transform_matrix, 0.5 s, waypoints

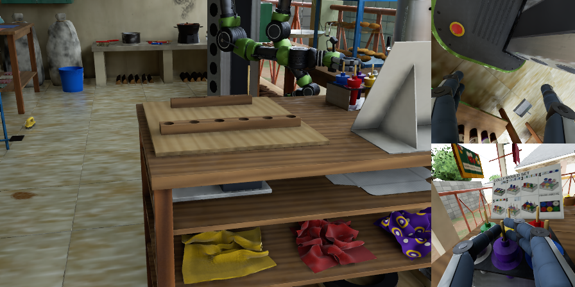R 696 -88 932, 100 -4 -3, -5 -100 -7, 3, tips 0 -10 145, 12 9 147, -12 11 146. L 37 206 525, -38 -14 -91, -86 -31 41, 126, tips 0 75 145, 12 -74 147, -12 -74 146. Base. Camera 1647 -1392 1179, -76 55 -33, 59 81 1
right matrix: 0.029 -0.045 0.999 0.696 -0.074 -0.996 -0.043 -0.088 0.997 -0.072 -0.032 0.932; gripper: 0.003; thumb: 0.000 -0.010 0.145; index: 0.012 0.009 0.147; middle: -0.012 0.011 0.146
left matrix: 0.344 -0.858 -0.382 0.037 -0.939 -0.314 -0.140 0.206 0.000 0.407 -0.914 0.525; gripper: 0.126; thumb: 0.000 0.075 0.145; index: 0.012 -0.074 0.147; middle: -0.012 -0.074 0.146
base: 0.000 0.000 0.000

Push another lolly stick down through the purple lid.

right matrix: 0.029 -0.045 0.999 0.695 -0.073 -0.996 -0.043 -0.088 0.997 -0.072 -0.032 0.949; gripper: 0.012; thumb: 0.000 -0.015 0.146; index: 0.012 0.014 0.148; middle: -0.012 0.016 0.146
left matrix: 0.344 -0.858 -0.381 0.037 -0.939 -0.314 -0.141 0.206 0.001 0.406 -0.914 0.525
